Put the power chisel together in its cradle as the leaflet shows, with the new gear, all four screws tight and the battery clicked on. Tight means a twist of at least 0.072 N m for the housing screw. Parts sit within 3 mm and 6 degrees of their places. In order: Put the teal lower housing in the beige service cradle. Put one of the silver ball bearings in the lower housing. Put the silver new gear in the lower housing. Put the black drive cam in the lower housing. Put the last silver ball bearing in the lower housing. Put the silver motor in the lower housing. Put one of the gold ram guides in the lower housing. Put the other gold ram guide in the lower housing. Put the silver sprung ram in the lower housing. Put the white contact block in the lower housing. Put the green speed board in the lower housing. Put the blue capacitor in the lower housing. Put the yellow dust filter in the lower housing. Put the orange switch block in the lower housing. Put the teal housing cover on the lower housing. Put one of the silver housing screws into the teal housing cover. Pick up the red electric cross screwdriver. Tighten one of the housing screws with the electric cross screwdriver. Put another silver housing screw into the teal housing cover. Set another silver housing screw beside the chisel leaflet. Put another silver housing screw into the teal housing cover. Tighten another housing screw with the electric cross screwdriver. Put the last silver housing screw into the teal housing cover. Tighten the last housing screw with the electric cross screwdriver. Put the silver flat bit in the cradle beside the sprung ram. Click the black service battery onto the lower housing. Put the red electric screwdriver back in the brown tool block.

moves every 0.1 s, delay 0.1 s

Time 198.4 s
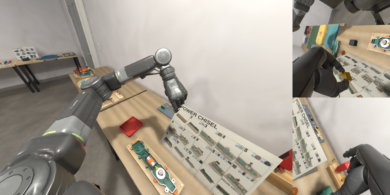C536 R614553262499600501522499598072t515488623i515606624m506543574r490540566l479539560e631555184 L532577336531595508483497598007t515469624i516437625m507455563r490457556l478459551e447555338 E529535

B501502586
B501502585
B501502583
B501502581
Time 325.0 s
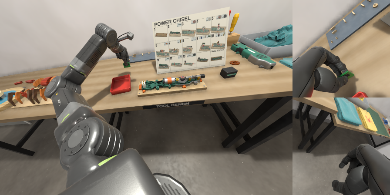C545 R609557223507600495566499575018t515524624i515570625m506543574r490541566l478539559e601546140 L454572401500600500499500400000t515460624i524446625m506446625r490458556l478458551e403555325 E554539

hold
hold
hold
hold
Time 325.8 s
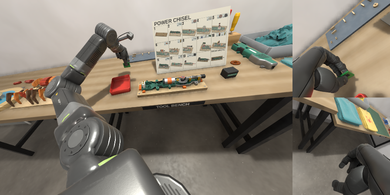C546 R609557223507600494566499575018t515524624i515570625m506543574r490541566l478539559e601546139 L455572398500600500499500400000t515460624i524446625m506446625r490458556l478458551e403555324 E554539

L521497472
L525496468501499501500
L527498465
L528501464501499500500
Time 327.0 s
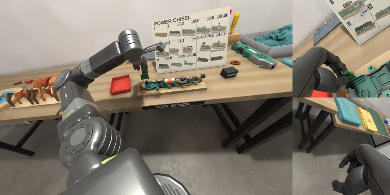C546 R609557223507600494566499575018t515524624i515570625m506543574r490541566l478539559e601546139 L486577362499600505502505400000t515460624i524446625m506446625r490458556l478458551e411552332 E554539

L502508497
hold
hold
hold
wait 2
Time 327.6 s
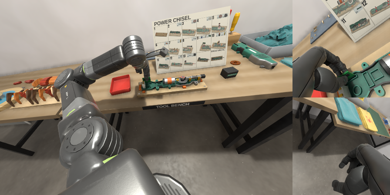C546 R609557223507600494566499575018t515524624i515570625m506543574r490541566l478539559e601546139 L487579361499600504501504400000t515460624i524446625m506446625r490458556l478458551e411552332 E554539

L499499500
hold
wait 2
L500500499501500501500
L500501499501500502500
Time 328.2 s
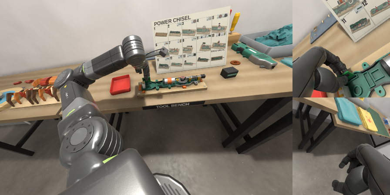C546 R609557223507600494566499575018t515524624i515570625m506543574r490541566l478539559e601546139 L486579361499600505501505400000t515460624i524446625m506446625r490458556l478458551e411552332 E554539

L501502498501500503500t502482493i497511495r500499500
L501502498501500503500
hold
hold
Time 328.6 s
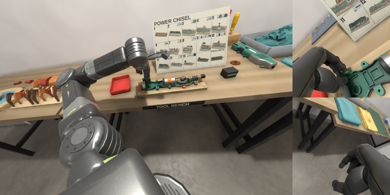C546 R609557223507600494566499575018t515524624i515570625m506543574r490541566l478539559e601546139 L486580361495600506501506400000t515460624i524447625m506446625r490457556l478458551e412552333 E554539

hold
L501500499
L501501499
hold
hold
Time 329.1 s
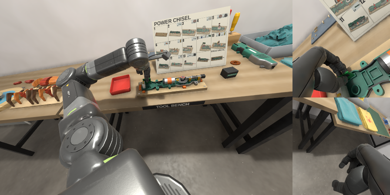C546 R609557223507600494566499575018t515524624i515570625m506543574r490541566l478539559e601546139 L487580361495600506501506400000t515460624i524447625m506446625r490457556l478458551e412552333 E554539

hold
hold
hold
L500500500
L499502500500500499500
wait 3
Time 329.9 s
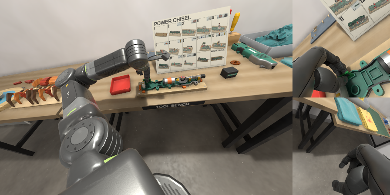C546 R609557223507600494566499575018t515524624i515570625m506543574r490541566l478539559e601546139 L487581361496600506501506400000t515460624i524447625m506446625r490457556l478458551e412552332 E554539

L500500500500500498500
L499501500500500496500
L498503500
L499504499
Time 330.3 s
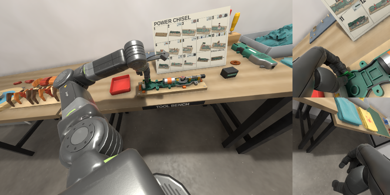C546 R609557223507600494566499575018t515524624i515570625m506543574r490541566l478539559e601546139 L486582361499600506502506400000t515460624i524447625m506446625r490457556l478458551e410552331 E554539

hold
hold
hold
Lt501491497i499505498m500505498
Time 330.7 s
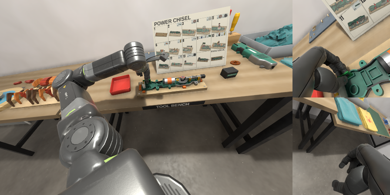C546 R609557223507600494566499575018t515524624i515570625m506543574r490541566l478539559e601546139 L487582361500600506501506400000t515460624i524447625m506446625r490457556l478458551e410552331 E554539

Lt501500500i500501500m500501500
Lt500501500i500499500m500499500
Lt500501500i500498500m500498500
Lt500501500i500497500m500497500
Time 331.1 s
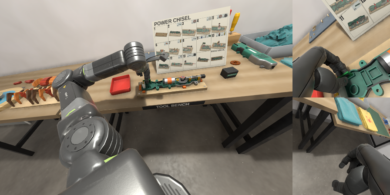C546 R609557223507600494566499575018t515524624i515570625m506543574r490541566l478539559e601546139 L487582361500600506501506400002t515463624i524445625m506446625r490457556l478458551e410552331 E554539

Lt500502500i500497500m500496501
Lt500503500m500495501
Lm500494501
Lt500501500
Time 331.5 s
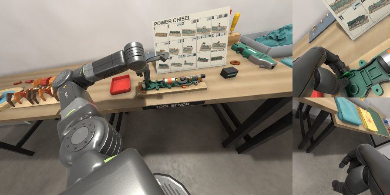C546 R609557223507600495566499575018t515524624i515570625m506543574r490541566l478539559e601546139 L487583361499600506501506400007t515465625i524442625m506444624r490457556l478458551e410552331 E554539

Lm500494502
Lm500494502
hold
hold
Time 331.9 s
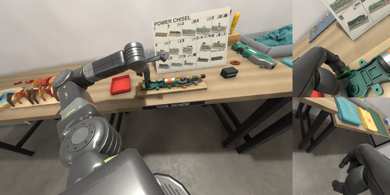C546 R609557223507600495566499575018t515524624i515570625m506543574r490541566l478539559e601546139 L486583361499600506501506400008t515465625i524442625m506443623r490457556l478458551e410552331 E554539

L500496501m501494503
L499491501
L499484501m501494503
L500481500m500498501r500500501l500500501
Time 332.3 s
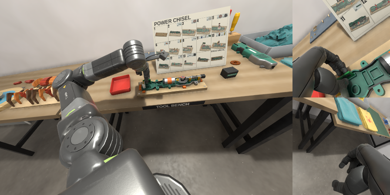C546 R609557223507600494566499575018t515524624i515570625m506543574r490541566l478539559e601546139 L486579361499600506502506400011t515465625i524442625m507437626r490457556l478458551e410552331 E554539

L500478499i500499500m500502499r500501502l500502503
L501478499t500501500m500503499r500502506l501502505
L501486499i500498500r500501504l500501503
Ll501502503
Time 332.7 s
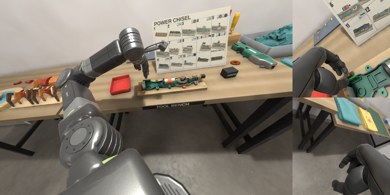C546 R609557223507600494566499575018t515524624i515570625m506543574r490541566l478539559e601546139 L486572361499600506501506400011t515466625i524441625m507439626r490459561l478460555e412551333 E554539

L500498499r500500502l501501503
Ll501501504
Lr500500502 B500501500
Lr500500502 B504506500
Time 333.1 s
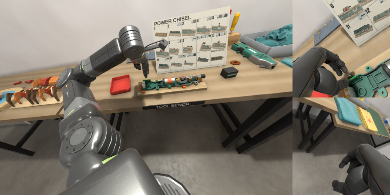C546 R609557223507600494566499575018t515524624i515570625m506543574r490541566l478539559e601546139 L486572361499600506501506400011t515466625i524440625m507440626r490459563l479461559e413551333 E554539

Lr500500502 B511516500
B519528500
Lr500501501 B527539501
Lr500501501 B532546501
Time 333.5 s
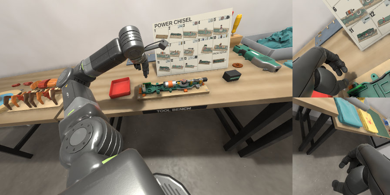C545 R609557223507600495566499575018t515524624i515570625m506543574r490541566l478539559e601546141 L486571362499600506501506400011t515466625i524440625m507440626r490459565l479461559e412552335 E554539

B534550501
B535551500
L500498498 B534549500
B531545501
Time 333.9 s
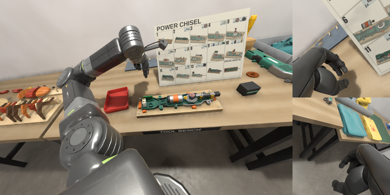C546 R609557223507600494566499575018t515524624i515570625m506543574r490541566l478539559e601546139 L486572361500600506501506400011t515466625i524440625m507440626r490460566l479461559e413551333 E554539

B525537501
B519529500
B511517500
hold
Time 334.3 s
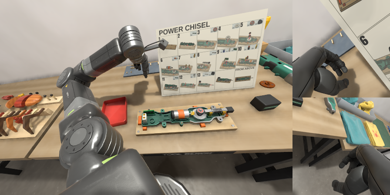C546 R609557222507600494566500575018t515524624i515570625m506543574r490541566l478539559e601546137 L486572360499600505502505400011t515466625i524440625m507440626r490460566l479461559e413551331 E554539

hold
hold
hold
hold
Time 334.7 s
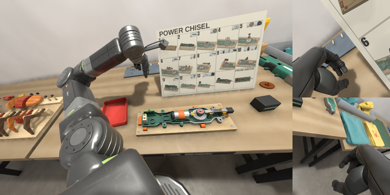C545 R609557223507600495566499575018t515524624i515570625m506543574r490541566l478539559e601546140 L486572361499600506501506400011t515466625i524440625m507440626r490460566l479461559e413552334 E554539

hold
hold
hold
L499499503500504500500t500502500i500498501m500499500
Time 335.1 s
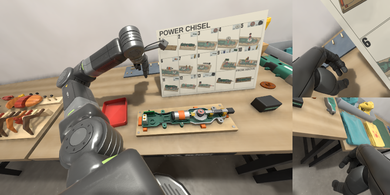C546 R609557223507600494566499575018t515524624i515570625m506543574r490541566l478539559e601546139 L486572361499600506501506400011t515466625i524440625m507440626r490460566l479461559e413551333 E554539

L498499509501509500500t500507500i500493501m500493500
L497500514501513501500t500509500i500491500m500491500
L496499517501516501500
L497499518501518500500
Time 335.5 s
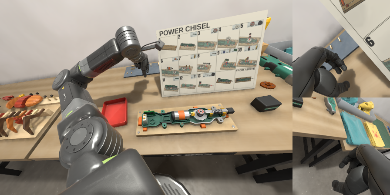C546 R609557223507600494566499575018t515524624i515570625m506543574r490541566l478539559e601546139 L485572367499600506485506401028t515474625i524432625m507432626r490460566l479461559e408552329 E554539

L498498519502518500500
L498498518502518500500
L497499518502518500500
L496499518501517501500
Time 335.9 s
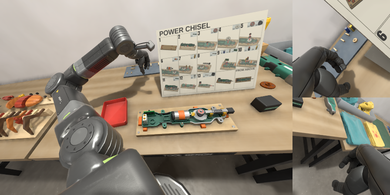C546 R609557223507600494566499575018t515524624i515570625m506543574r490541566l478539559e601546139 L484572375501600508459508409030t515475624i524431625m507431626r490460566l479461559e404552325 E554539

L496499518501517501500
L496498518502518500500
L496498518502518500500
L497497518502517500500
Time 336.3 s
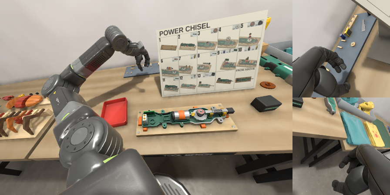C546 R609557223507600494566499575018t515524624i515570625m506543574r490541566l478539559e601546139 L482572383502600510437509422030t515475624i524431625m507431626r490460566l479461559e402553324 E554539

L499498520502517501500
L504499526502518501500
L511501532502517502500
L518502538502517503500
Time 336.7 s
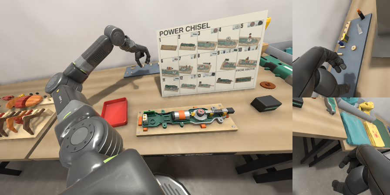C546 R609557223507600494566499575018t515524624i515570625m506543574r490541566l478539559e601546139 L485572396502599511418509443030t515475624i524431625m507431626r490460566l479461559e407552328 E554539

L523502541502516503500
L525502542503515503500
L528503539504513503500
L534504529504507503500e543495521
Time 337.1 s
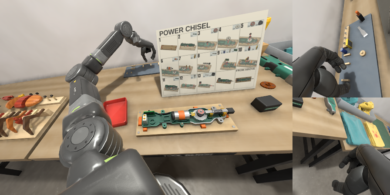C546 R609557223507600494566499575018t515524624i515570625m506543574r490541566l478539559e601546139 L495574413501599514408506461030t515475624i524431625m507431626r490460566l479461559e425551340 E554539

L541505519504501503500
L544504513505496502500
L545505509505494502500
L537503507504495501500
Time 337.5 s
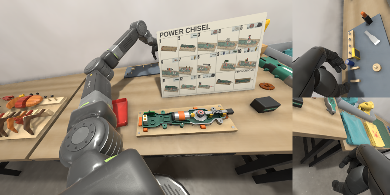C545 R610558223507600494566499575018t515524624i515570625m506543574r490541566l478539559e601546139 L511577419497598518410505458030t515475624i524431625m507431626r490460566l479461559e441551347 E554539

L526501504503497501500e519496504
L512500501
hold
hold
